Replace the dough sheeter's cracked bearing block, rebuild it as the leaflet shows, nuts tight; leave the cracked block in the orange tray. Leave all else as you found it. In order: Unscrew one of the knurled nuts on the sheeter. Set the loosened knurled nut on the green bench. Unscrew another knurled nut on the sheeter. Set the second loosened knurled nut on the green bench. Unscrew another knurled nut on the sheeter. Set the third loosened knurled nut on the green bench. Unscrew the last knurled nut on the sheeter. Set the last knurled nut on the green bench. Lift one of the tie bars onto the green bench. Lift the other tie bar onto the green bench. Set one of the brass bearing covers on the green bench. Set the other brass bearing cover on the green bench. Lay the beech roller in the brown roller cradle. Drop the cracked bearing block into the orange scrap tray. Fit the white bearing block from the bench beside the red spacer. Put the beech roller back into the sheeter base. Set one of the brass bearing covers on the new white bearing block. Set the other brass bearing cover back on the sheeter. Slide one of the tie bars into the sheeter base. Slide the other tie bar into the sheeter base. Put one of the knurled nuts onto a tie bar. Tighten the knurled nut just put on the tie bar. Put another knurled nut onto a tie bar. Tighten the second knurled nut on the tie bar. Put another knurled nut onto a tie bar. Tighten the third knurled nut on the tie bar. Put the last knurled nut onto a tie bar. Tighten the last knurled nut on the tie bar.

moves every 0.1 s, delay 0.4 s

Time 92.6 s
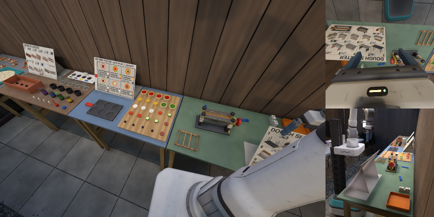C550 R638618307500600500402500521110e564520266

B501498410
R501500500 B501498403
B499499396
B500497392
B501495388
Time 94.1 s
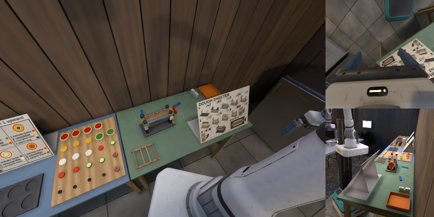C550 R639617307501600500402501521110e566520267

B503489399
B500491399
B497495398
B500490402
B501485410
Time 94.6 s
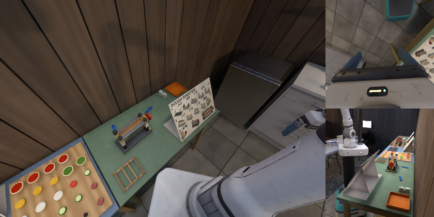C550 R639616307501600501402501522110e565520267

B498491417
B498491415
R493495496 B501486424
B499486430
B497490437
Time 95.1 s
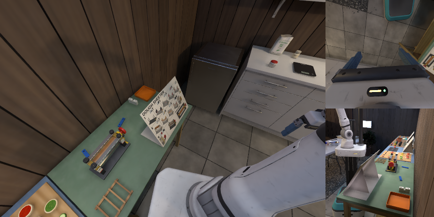C551 R637619306499600500402499521110e562520265

B497488438
R499499500500499500500 B497485444
B496486447
B497487450
B498485457
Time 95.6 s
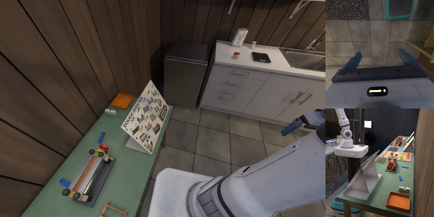C550 R638617307501600500402500521110e565520267

B499485466
B498485473
hold
R498499499 B500484489
R500501502 B502484498
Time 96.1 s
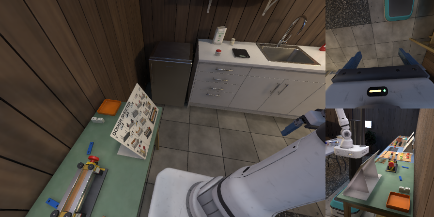C550 R638618307500600500402500521110e563520266

B504485510
B506485523
B508485539
R501500501 B510485555
B513486570
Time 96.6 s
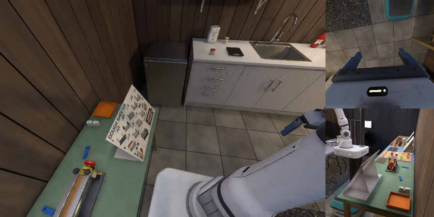C550 R637618307500600500402500521110e563520266

R499500502 B514486583
B516487596
B518487608
B519489620
R499500501500499500500 B520489632
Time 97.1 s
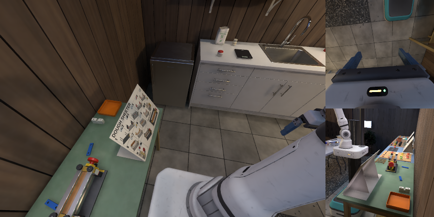C550 R637618307500600500402500521110e564520266

B520490639
R500500499 B522493643
B522495648
B520493652
B520496652
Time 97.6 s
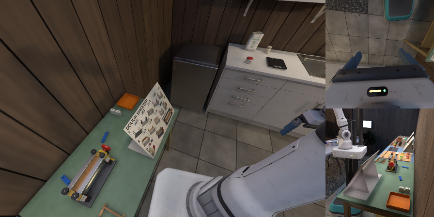C550 R637618308500600500402500520110e563520266

B525503640
B523501638
B520497634
B521503629
B523508616
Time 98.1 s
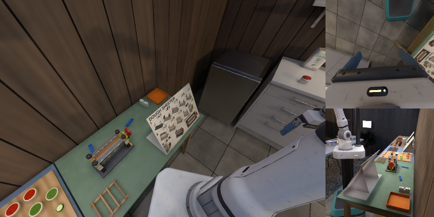C550 R637618308500600500402500520110e563520266

B518503608
B517504605
B520511586
B520511577
R497500503 B516506566
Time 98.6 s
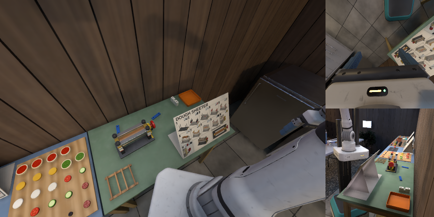C551 R637618307500600500402500520110e565520264

B516508562
R501500498500501500500 B513511548
B509509540
B506508536
B506511525
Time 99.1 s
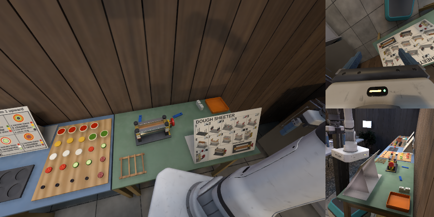C550 R637618308500600500402500520110e562520266

B503511517
R499500502
hold
R501499497
hold
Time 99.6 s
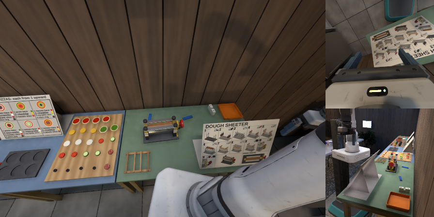C551 R637618307500600500402500521110e564520264

hold
hold
hold
hold
hold
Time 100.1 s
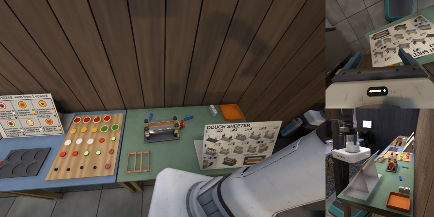C550 R637618307500600500402500521110e564520266

hold
hold
R492501503500503500460 B500500500
R483502507500508500460
R469504514500515500460
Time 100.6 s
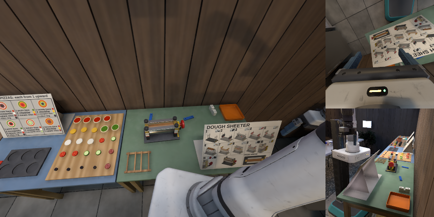C550 R637618307500600500402500521110e564520266

R457505517500520500460
R446507519501524500460
R441508523500527500460
R439509524500529500461
R439509524500529500500
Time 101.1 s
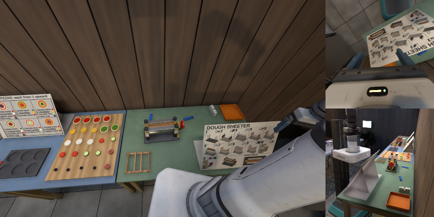C550 R626619312500600500408500538090e558519265

R439509524501529501500
R438508524501528501500
R438508525501528501500
R438508525501529501500
R438509525501529501500
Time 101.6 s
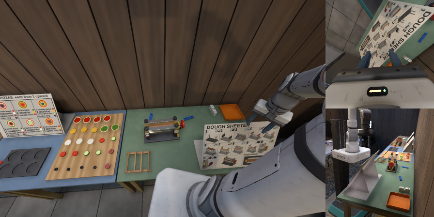C550 R600623322501600499432501574049e548517261

R438509525500529501500
R438509525500528501500
R439509525501529501500
R439510525501529501500
R439512525501530501500
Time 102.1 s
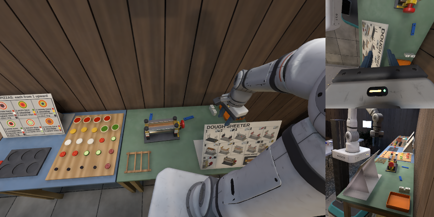C550 R566628336501600500480501598042e544517262

R441519524500532501500
R445528522500535501500
R455541518501536501500
R465551514501536501500
R478554509501532501500
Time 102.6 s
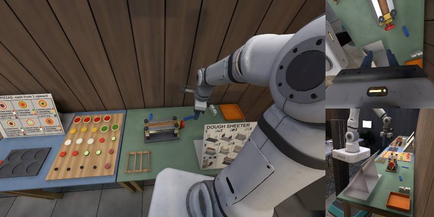C550 R535634348501600499532500595042e540519274

R488551506501527501500
R496539502501519500500
R499525501500511500500
R500511500500505500500
R500504500
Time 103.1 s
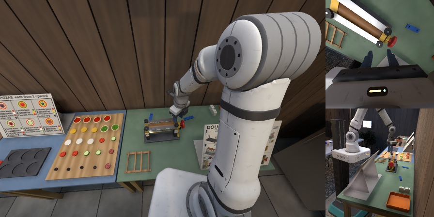C550 R520655353501600499575500566042e533525292

hold
hold
hold
R501507500
R502515500501500501500
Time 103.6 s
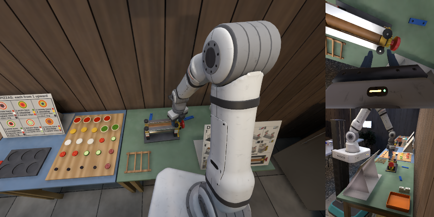C550 R519664354501600500584500554042e531530302

R502519500
R501515500500500500460
R500509500500500500460
R500503500500500500460
R500500500500500500463
hold
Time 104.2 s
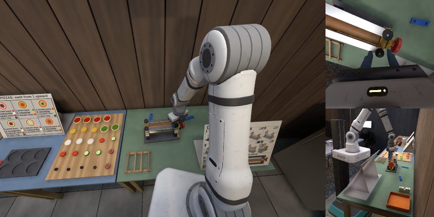C550 R520670354500600500584500554042e530532306

hold
R500499500500498500500
R500499500500488500500
R500499500500475500500
R500499500500458500500
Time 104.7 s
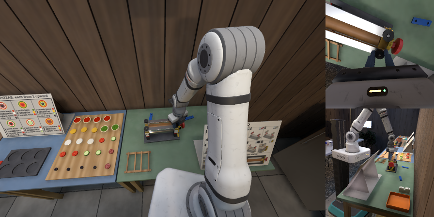C550 R520671354500600500584500554025e530533307

R500499500500445500500
R500499500500437500500
R500499500500436500500
R500499500500435500500
R500499500500435500500
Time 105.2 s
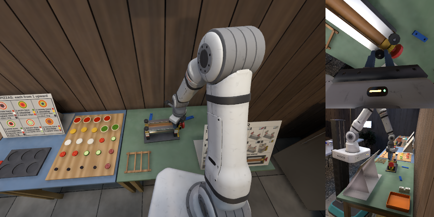C550 R520671354500600500555500584025e530533307

R500499500500435500500
R500499500500436500500
R500499500500436500500
R500499500500436500500
R500499500500435500500
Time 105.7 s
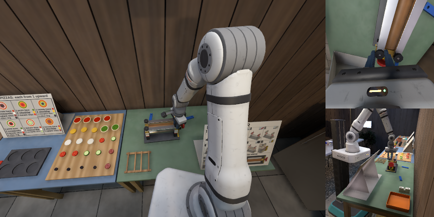C550 R520671354500600500440500580025e530533307

R500499500500435500500
R500499500500435500500
R500499500500436500500
R499499500500436500500
R499499500500436500500
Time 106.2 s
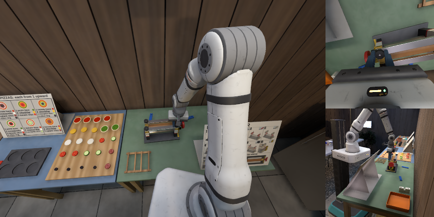C550 R520671354500600500402500481025e530533307

R499499500500435500500
R499499500500435500500
R499500500500435500500
R499500500500436500500
R499500500500436500500
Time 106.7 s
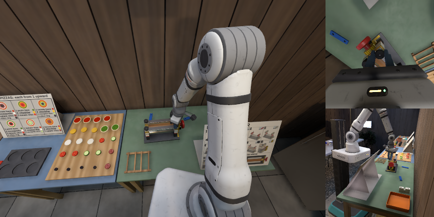C550 R520671354500600500474500404025e530533307

R499500500500436500500
R499500500500435500500
R499500500500441500515
R500500500500472500511
R500500500500508500500
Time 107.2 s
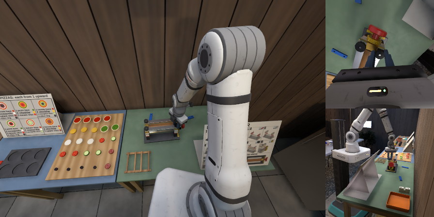C550 R520671354500600500575500434025e530533307

R500499499500539500500
R500499499500555500500
R500500500500563500500
R500500500500565500500
R500500500500565500500
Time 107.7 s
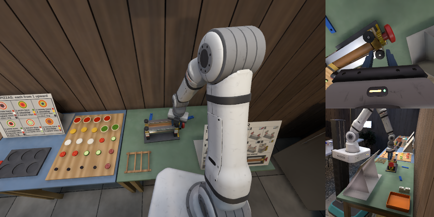C550 R520671354500600500590500456036e530533307

R500500500500564500500
R500500500500564500500
R500500500500565500500
R500499500500565500500
R500499499500564500500
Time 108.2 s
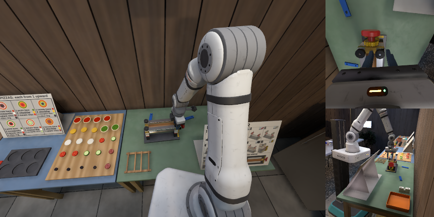C550 R520671354500600500512500401036e530533307

R500500500500564500500
R500500500500564501500
R500500500500565501500
R500500500500565500500
R500500500500565500500
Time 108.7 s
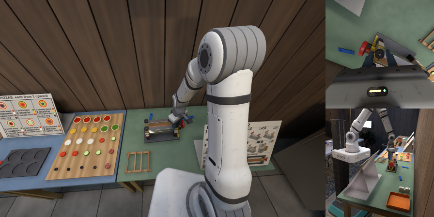C550 R520671354500600500411500455036e530533307

R500500500500564500500
R500500500500564500500
R500500500500564500500
R500500500500565500500
R500499500500565501500
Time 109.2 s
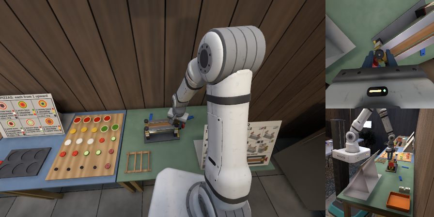C550 R520671354500600500421500561036e530533307

R500499499500564501500
R500499500500564500500
R500500500500564500500
R500500500500560500500
R500500500500540500500
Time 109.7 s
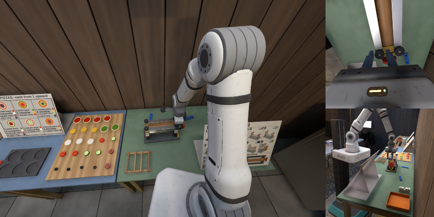C550 R520671354500600500520500598036e530533307

R500500500500517500500
hold
hold
hold
R500499500500488499464
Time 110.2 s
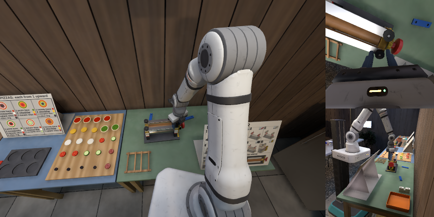C550 R520671354500600500584500554036e530533307

R500499500500474499500
R500500500500457500500
R500500499500445500500
R500500500500438500500
R500500500500436500500
R500500500500435500500
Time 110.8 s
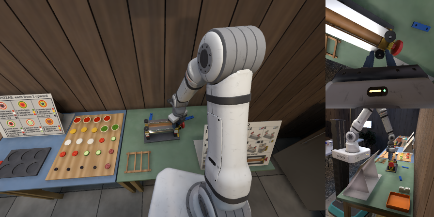C550 R520671354500600500570500572028e530533307

R500500500500435500500
R500500500500435500500
R500500501500436500500
R500500501500436500500
R500500501500436500500
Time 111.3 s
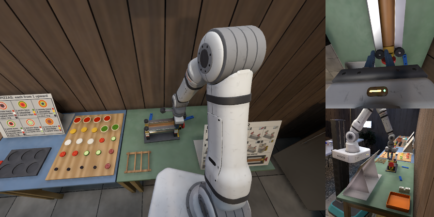C550 R520671354500600500481500598027e530533307

R500500501500435499500
R500500501500435499500
R499500501500435499500
R499500501500435499500
R499500501500435500500
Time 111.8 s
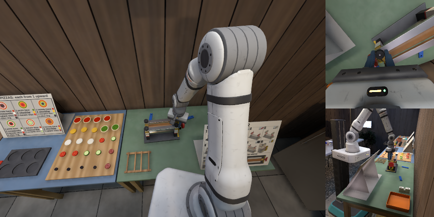C550 R520671354500600500403500526027e530533307

R499500501501436500500
R499500501501436500500
R499500501501436500500
R498500500501435500500
R498500500501435500500
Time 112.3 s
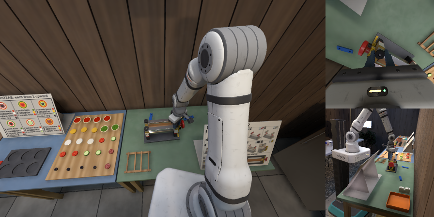C550 R520671354500600500435500424027e530533307

R498500500500435500500
R499500500500436500500
R499500499500436500500
R499500499500441500514
R499500499500471500509
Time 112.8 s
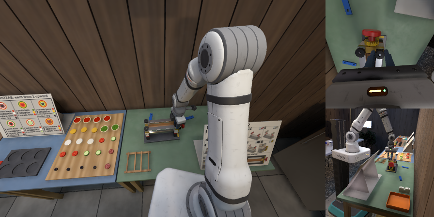C550 R520671354500600500539500408027e530533306

R499500499500507500500
R500500500500539500500
R500500500500556500500
R500500500500563500500
R500500500501564500500
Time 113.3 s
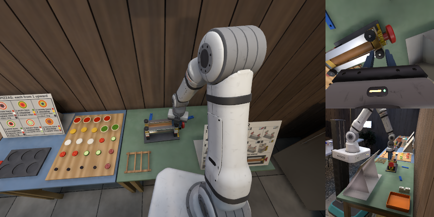C550 R520671354500600500598500478036e530533307

R500500500501565500500
R500499500500565500500
R500499500500564501500
R500500500500564501500
R500500500500565500500
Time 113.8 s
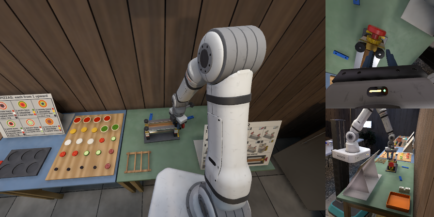C550 R520671354500600501534500406036e530533306

R500500500500565500500
R500500500500564500500
R500500499500564500500
R500500500500565500500
R500500500500565501500
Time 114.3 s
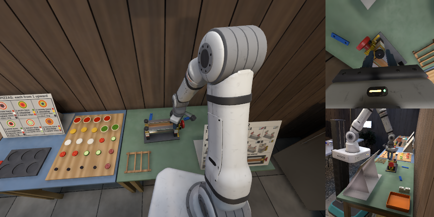C550 R520671354500600501439500421036e530533307

R500500500500564501500
R501499500500564500500
R500499500500564500500
R500500500500565500500
R500500500500565500500
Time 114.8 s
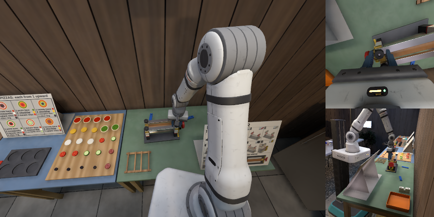C550 R520671354500600500402500521036e530533307

R500500500500564500500
R500500500501564500500
R500500500501564500500
R500500500500565500500
R500500500500561501500
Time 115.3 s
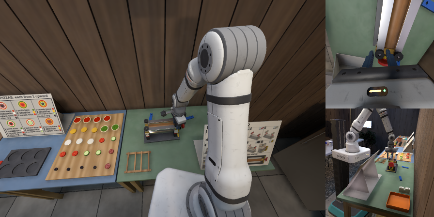C550 R520671354501600500487500599036e530533307

R500500500500540500500
hold
hold
R500500500500500500500
hold
